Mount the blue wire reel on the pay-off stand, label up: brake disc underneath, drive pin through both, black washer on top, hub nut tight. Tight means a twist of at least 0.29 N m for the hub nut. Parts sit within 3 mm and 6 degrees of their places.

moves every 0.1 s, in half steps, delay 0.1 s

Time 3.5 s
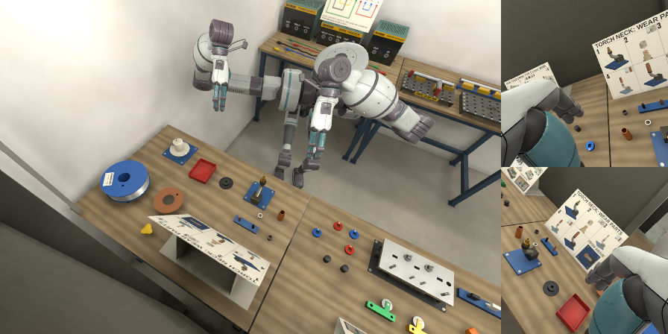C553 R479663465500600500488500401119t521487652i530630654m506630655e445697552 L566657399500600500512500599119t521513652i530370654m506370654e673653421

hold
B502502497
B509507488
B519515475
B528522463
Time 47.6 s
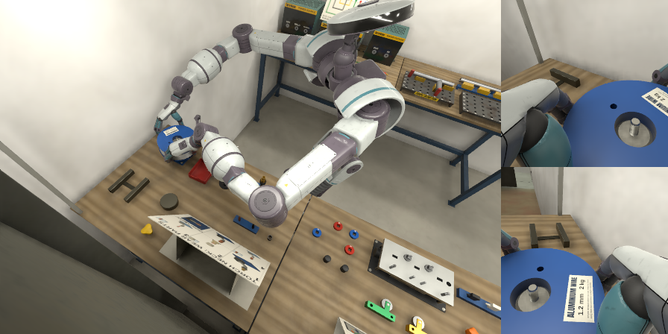C553 R409731473516592465408501460097t500501650i521623652m504612654e501653583 L425731438483592536590499544103t499505649i522375652m505388654e525671336

R535490471496526500500t521521504i509479503m501499500 L473486528501538502500t521464505i507529504m501507500
R537490470496530500500 L471488529501542502500t522467505m501506500
R538490467496532500500t521520504 L470488530503544501500t522468505i507528503e482468508
R537490465496532500500 L473490532503546501500t522469505i507527503e479466512
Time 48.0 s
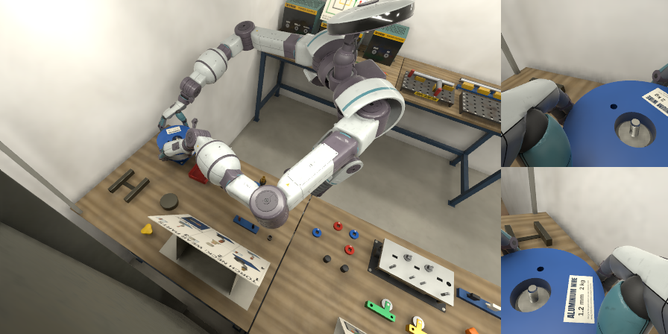C553 R413731474507592462401501483097t499500650i521623652m504613654e504651587 L421731437492592538597500522101t498503649i522375652m504389654e525667334

R534490464496534502500 L474490534503546501500m502505500e475466518
R533490462495534503500 L477490537503546501500t521470505i507526503e473470523
R530490460495534503500 L480488538504546500500t521471505m502504500e471474527
R529490458496534502500t522519505i508481503 L483490539504546500500t521472505i507525503e469482534
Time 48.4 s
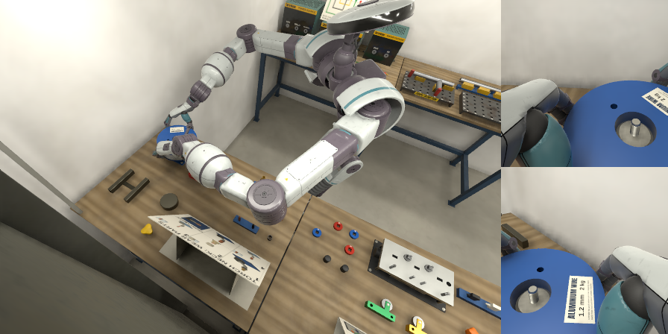C553 R418731475496592461401501512097t498500649i521623652m504613654e507655589 L415730437503592539600499494101t500503649i522375652m504389654e522661334

R526488457496534502500m502500500 L483490539504546500500
R525488453497534503500 L486492542503548501500t520473505
R523490454497534503500 L489492543504548500500
R522490452496536502500t524521505i508479503m501498500e466522450 L491492542504548498500
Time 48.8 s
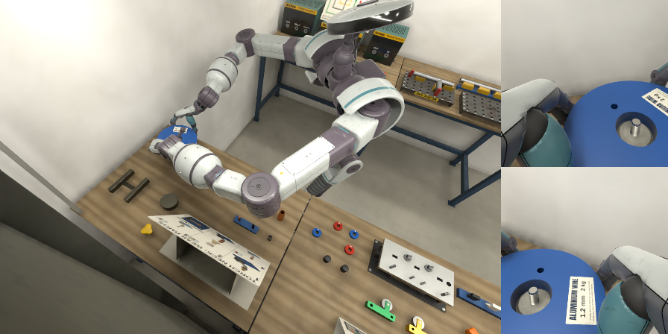C553 R423731474485592464408500539098t496500649i521623652m505613654e506660587 L410730438513592537594500466101t501503650i522375652m505389654e518659339

R518488452496536502500t524522505e463518444 L492494544504548498500
R516488453497534503500t525523505i508477503m501497500e461520441 L497496546502546499500
R511488453499532503500i508477504 L501496546504544500500t518472504
R505488454499528503500t525522505 L507496543504538498500
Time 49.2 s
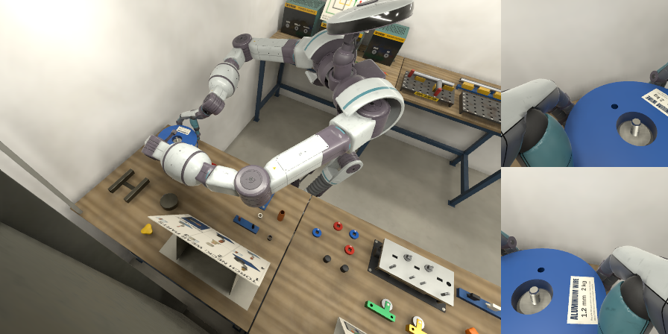C553 R428731472476592468422501562097t495501649i521624652m504614654e502664580 L406730441523592532581500442101t502503650i522375652m504389654e512664350

R499488456499522503500 L511496539504532498500
L518496534504522498500t519471504i507526504
L520496528504514498500
R486484469 L523494527
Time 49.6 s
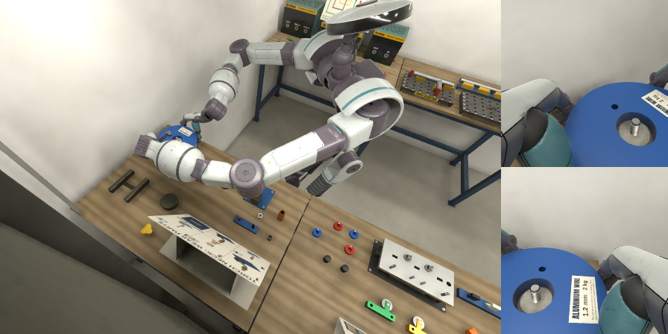C553 R430731470472592473432500573097t494502649i520626652m504614654e499668573 L404730443528592528572499431101t502502650i522374652m504388655e508667361

Lt519469504i507529504m502507500
R484482470497496503500 Lt519467503i507530503
R484486470 L523498525t519466503i507531504m502508500
R484492470497494503500 L523504525504506500500
R484498470497492503500 L524510522i507532503m502508499
